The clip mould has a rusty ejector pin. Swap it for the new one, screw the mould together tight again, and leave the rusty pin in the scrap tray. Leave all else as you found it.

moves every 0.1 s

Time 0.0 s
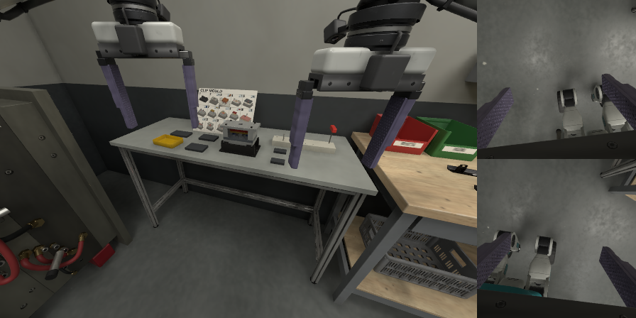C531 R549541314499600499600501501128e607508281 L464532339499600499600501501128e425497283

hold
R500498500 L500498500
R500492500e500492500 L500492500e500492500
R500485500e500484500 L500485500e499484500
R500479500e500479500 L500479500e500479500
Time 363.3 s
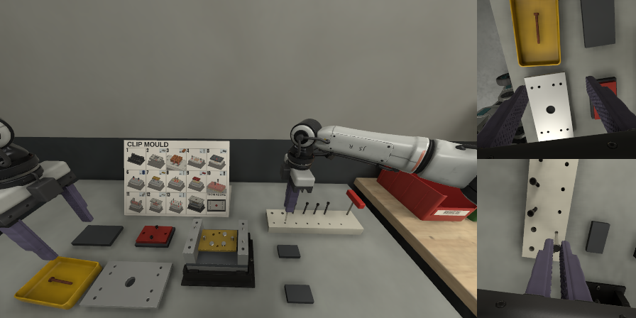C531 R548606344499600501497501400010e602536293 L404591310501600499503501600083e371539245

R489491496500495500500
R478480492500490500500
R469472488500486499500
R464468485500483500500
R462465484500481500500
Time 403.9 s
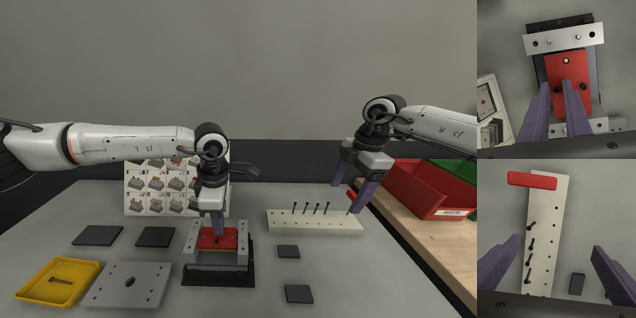C531 R588591342499600501497501400102e622533277 L493601322499600501496501400014e422527296

hold
hold
hold
L500500500500504500500
L500500500500523500500
L500500500500543500500
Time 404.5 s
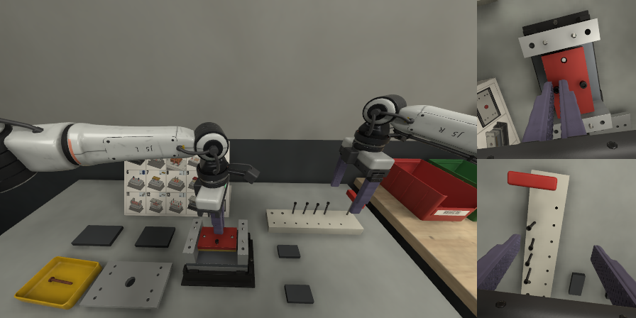C531 R588591342499600501497501400102e622533277 L493601322500600501481501402009e422527296

L500500500500551500500
L500500501500552500500
L500500501500553500500
L501500501500553500500
L501500501501553500500
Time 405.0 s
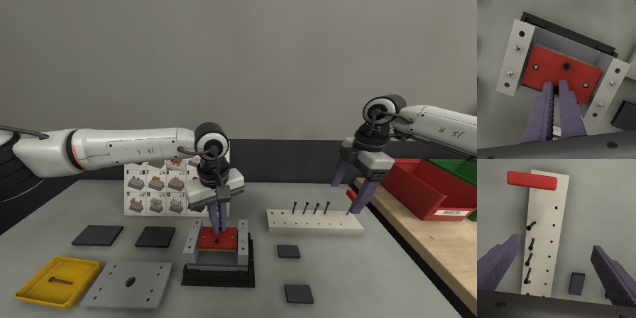C531 R588591342499600501497501400102e623533277 L493601321500600500407500463009e422531297

L501500501501553500500
L501500501500553499500e500500500
L501500501500553499500
L501500501501553499500
L502500501501553500500
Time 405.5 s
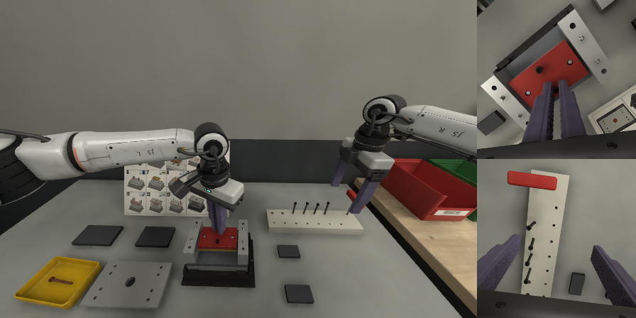C531 R588591342499600501497501400102e623533277 L492601321501600500414501551009e421532297

L502501501500553500500
L502501500500553499500
L502501500500553499500
L502501500500553500500
L502500499500553500500
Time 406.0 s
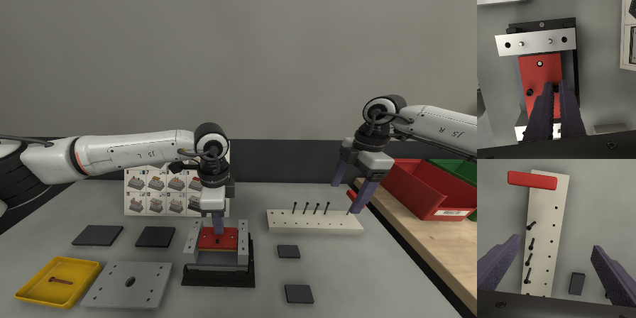C531 R588591342499600501497501400102e623533277 L491602322500600499507501600009e422535297

L502500499500553500500
L501500499499553499500
L501501499499554500500
L501501499500553500500
L501501499500553500500e500500500
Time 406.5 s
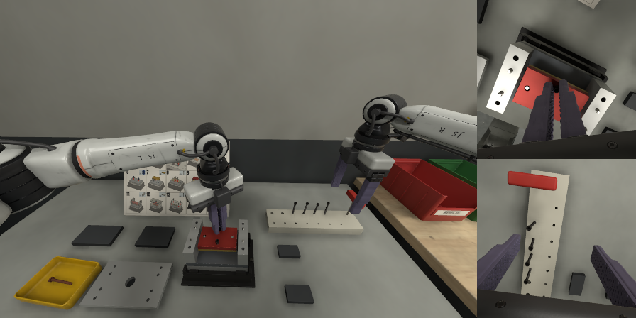C531 R588591342499600501497501400102e622533277 L491602323500600500589501546009e421537298

L501501499499553500500
L501500499499553500500
L501500499500553500500
L501501500500553500500
L501501500500553500500
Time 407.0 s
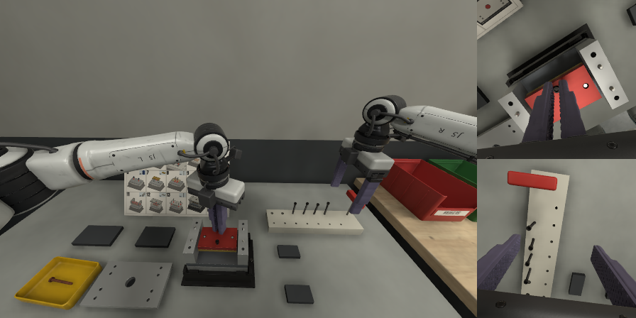C531 R588591342499600501497501400102e623533277 L493602323499600500586501449009e421538298

L500501500500550500514
L500501500500531500508
L500501500500510500500
hold
hold
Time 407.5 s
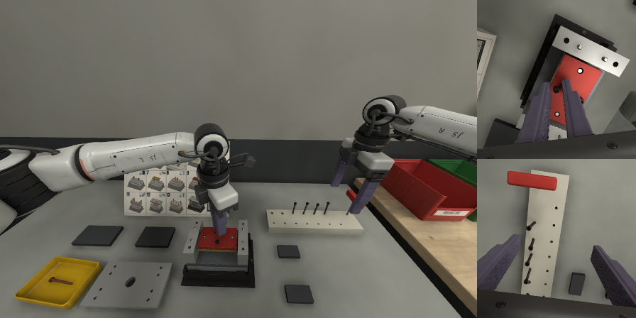C531 R588591342499600501497501400102e623533277 L493602323499600500553501415017e421539298

hold
hold
hold
L500499500500478500500
L500499500500455500500
L500500500500448500500e501496500
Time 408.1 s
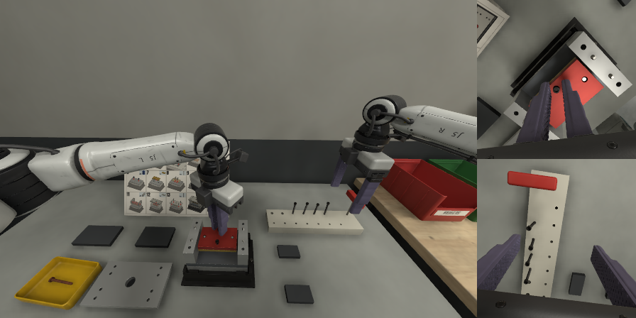C531 R588591342499600501497501400102e622533277 L493602323499600500584501446017e421539298

L500500500500448500500
L500500500500447500500
L500500499500447500500
L500500500500448500500
L500500500500448500500e498496499
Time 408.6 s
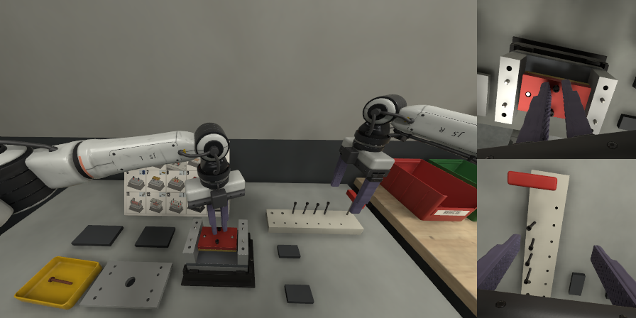C531 R588591342499600501497501400102e622533277 L492602323499600499591501541017e422537298

L499500500500447500500
L499500500500447500500
L500501500500447500500
L500500500500447500500
L500500500500448499500
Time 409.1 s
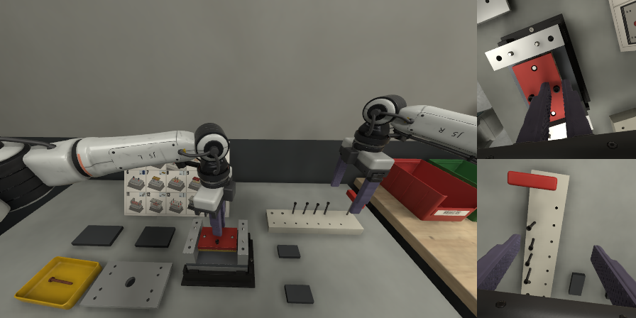C531 R588591342499600501497501400102e622533277 L491602322500600499513501599017e421536297

L500500500500448499500e499494499
L500500500500447500500
L500499501500447500500
L500500500500448500500
L500500499500451500500
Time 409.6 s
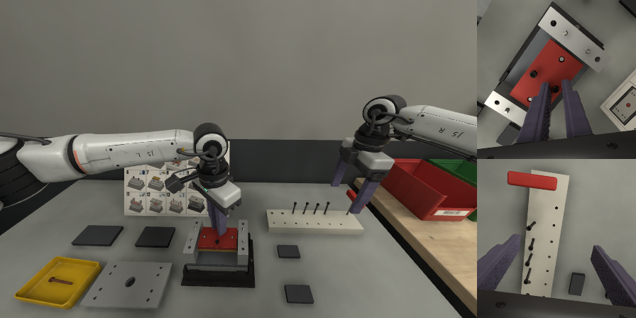C531 R588591342499600501497501400102e622533277 L491602321501600500424501565017e421533297

L500500499500470500500
L500500500500490500500
hold
L500500500500500500483
hold
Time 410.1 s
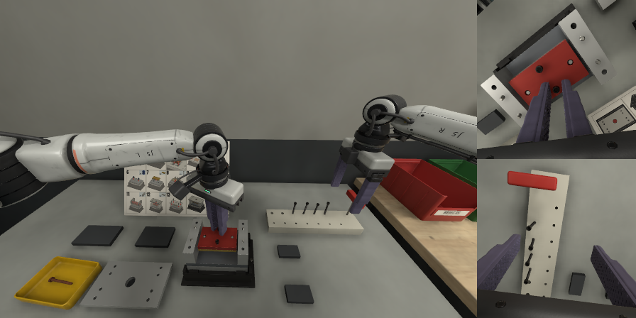C531 R588591342499600501497501400102e622533277 L492602321501600500413501550014e421533297

hold
hold
L500500500500504500500
L500500500500521500500
L500500501500538500500
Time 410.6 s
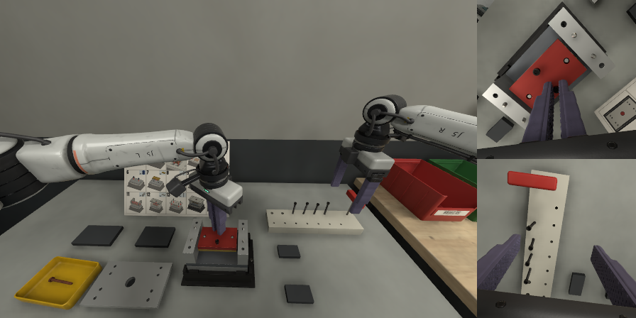C531 R588591342499600501497501400102e622533277 L491602321501600500426501568009e421533297

L500500501500546500500
L500500500501548500500
L500500500501548500500
L500500500500548500500
L500500500499548500500e500500500
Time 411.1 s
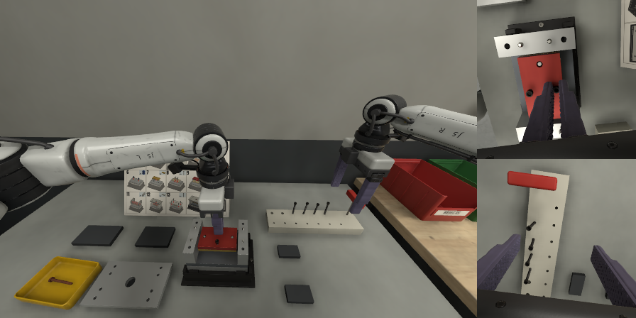C531 R588591342499600501497501400102e622533277 L491602322501600499509501600009e421536297

L501500500500548500500
L501500500500548500500
L501500500500548500500
L501500500500548500500
L500500500500548500500
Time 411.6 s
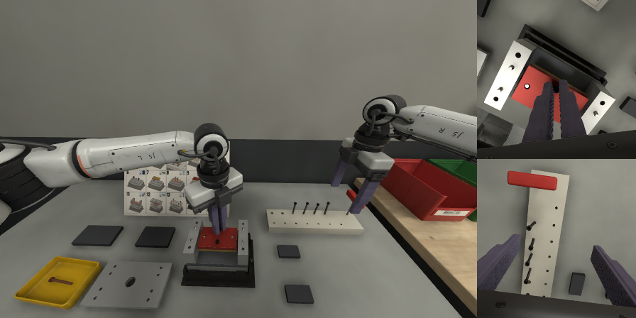C531 R588591342499600501497501400102e623533277 L491602323500600499585501553009e421537298

L500500500500548500500
L500500500500548500500
L500500500500548500500
L500500500500545500515
L500500500500528500508
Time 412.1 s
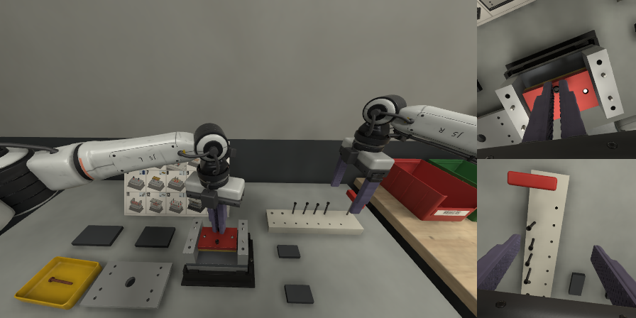C531 R588591342499600501497501400102e622533277 L492602323499600500596501471010e421538298

hold
L500500500500501500500
hold
hold
hold
hold
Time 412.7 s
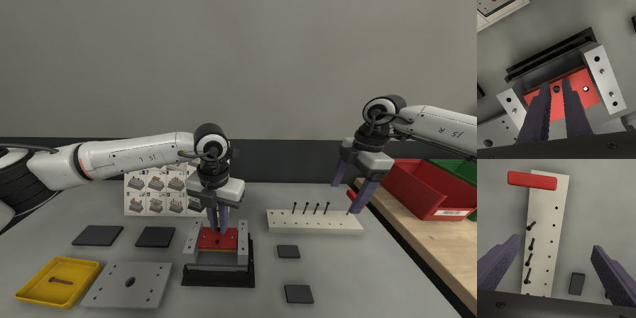C531 R588591342499600501497501400102e622533277 L492602323499600500595501467017e421538298

L500500499500479500500
L500500499500458500500e501495500
L500500500500452500500
L500500500500451500500
L500499500500451500500
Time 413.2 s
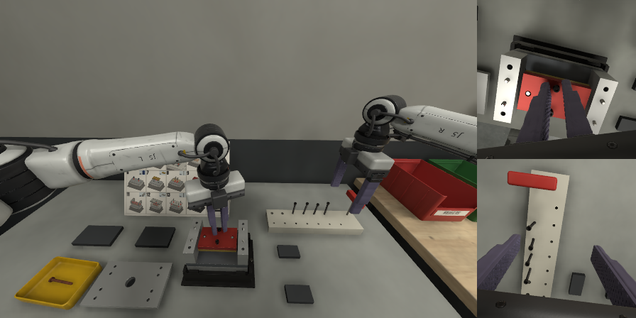C531 R588591342499600501497501400102e622533277 L492602323499600499590501544017e421537298

L500499500500451500500
L500500500500451500500
L500500500500451500500
L500500500500451500500e499495499
L499500500500451500500
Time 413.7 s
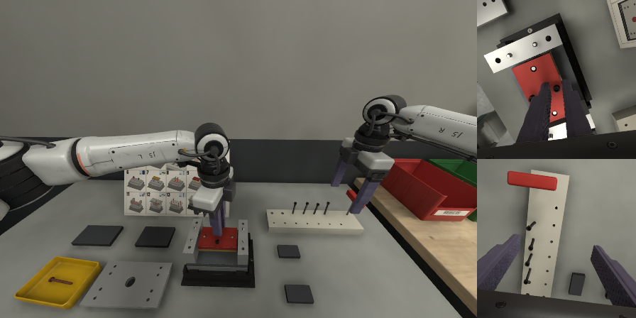C531 R588591342499600501497501400102e622532277 L491602322500600499518501598017e422535297

L500500500500451500500
L500500501501454500500
L500500500501472500500
L500500500500491500500
hold
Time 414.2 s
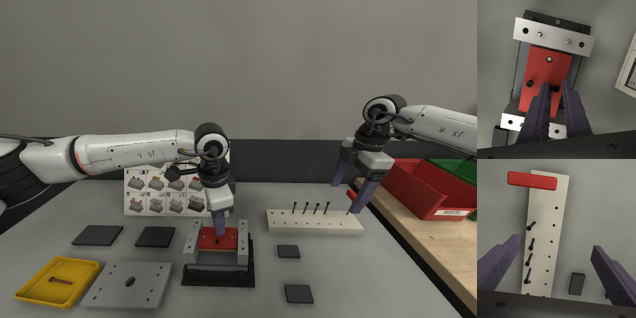C531 R588591342499600501497501400102e622533277 L491602322501600500465501594017e421534297

L500500500500500500483
hold
hold
hold
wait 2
L500500500500503500500
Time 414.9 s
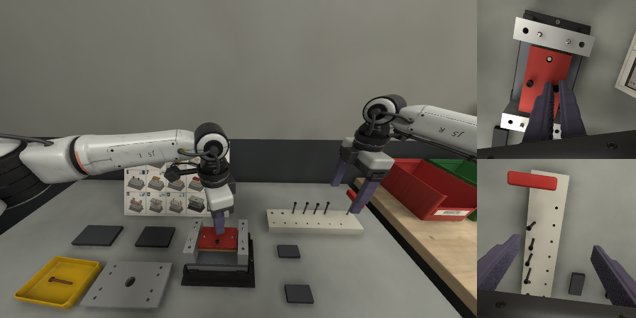C531 R588591342499600501497501400102e622533277 L491601322501600500465501594008e421534297

L500500500500521500500
L500501500500540500500
L500501499500547500500
L500501499500548500500
L500501500499549500500
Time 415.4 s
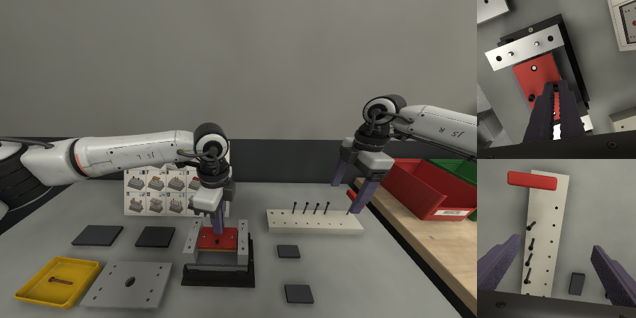C531 R588591342499600501497501400102e622533277 L491601322500600500532500595008e421536297

L499501500499549500500e500500500
L499501500500549500500
L500501499500549500500
L500501499500549500500
L500501499500549500500
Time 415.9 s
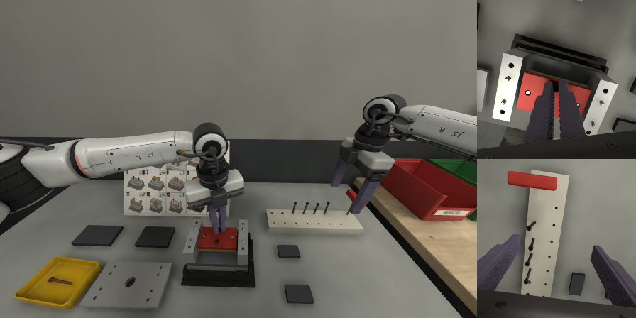C531 R588591342499600501497501400102e622533277 L492601323500600499595500530008e421537297

L500501500500549501500
L500501500500549501500
L500501500500549500500
L500501500500549500500
L500501499500549500500
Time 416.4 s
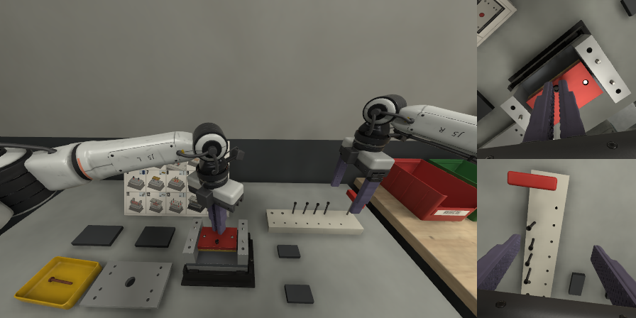C531 R588591342499600501497501400102e622533277 L493602323499600500580501440008e421538298

L500501499500545500515
L500501499500528500509
L500501499500510501500
hold
hold
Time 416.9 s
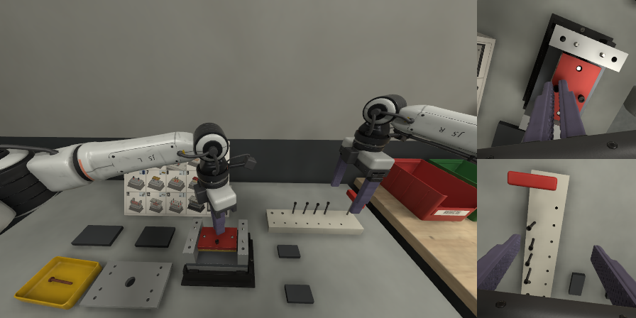C531 R588591342499600501497501400102e622533277 L493602323499600501547501412008e421539298

hold
L500500501
hold
hold
hold
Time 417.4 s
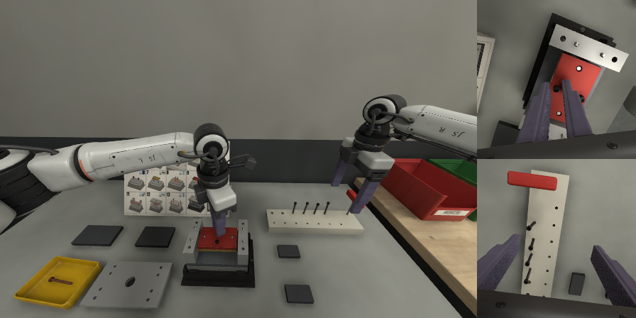C531 R588591342499600501497501400102e622533277 L493602323499600501547501412017e421539298

L500486500
L501474499500497500505
L501478497500482500500e501486499
L500489497500466500500e498489498
L499495498499457499500e497492498
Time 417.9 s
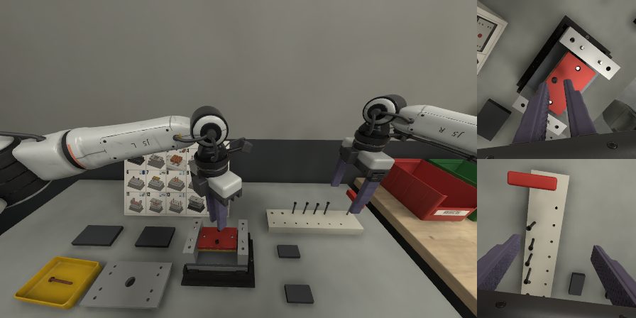C531 R588591342499600501497501400102e622533277 L493593322498600501569501428022e421534297

L499497498499454499500
L499498498500453500500
L500499498500453501500
L500499498500452500500
L500499497500452500500
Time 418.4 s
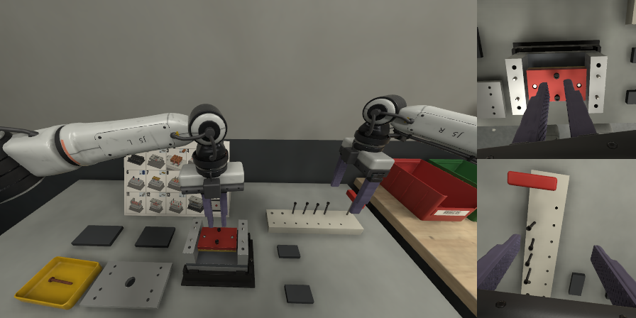C531 R588591342499600501497501400102e622533277 L492592321499600499600501509022e421531297

L500499497500453500500
L500499498500453500500
L500499498500453499500
L500499497500453499500e499492498
L500499497500453500500
